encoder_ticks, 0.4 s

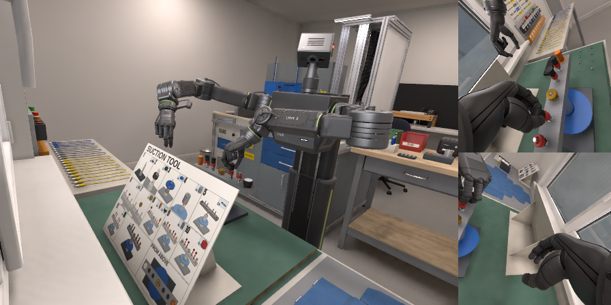R joints 107 50 -107 85 118 -53 -28, 588 -210 1062, 0 0 -100, 57 82 0, 26, tips 13 20 105, 20 59 106, 5 59 105, -8 34 55, -18 32 50. L joints 92 31 -95 121 59 -61 57, 440 -28 1005, 0 -2 -100, -73 68 -1, 10, tips 14 -29 104, 20 -52 105, 5 -50 105, -9 -36 47, -18 -35 43. Torso joints 735. Base. Camera 998 533 1273, -66 -70 -27, -74 67 8
3268,2622,825,3019,3385,1442,1729,26,13,20,105,20,59,106,5,59,105,-8,34,55,-18,32,50,3093,2400,971,3429,2721,1352,2691,10,14,-29,104,20,-52,105,5,-50,105,-9,-36,47,-18,-35,43,735,0,0,2048

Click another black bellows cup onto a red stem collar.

3268,2621,825,3018,3385,1442,1729,26,13,20,105,20,59,106,5,59,105,-8,34,55,-18,32,50,3082,2402,965,3430,2706,1356,2693,0,14,-45,99,18,-42,102,5,-43,102,-9,-36,47,-18,-35,43,735,0,0,2048
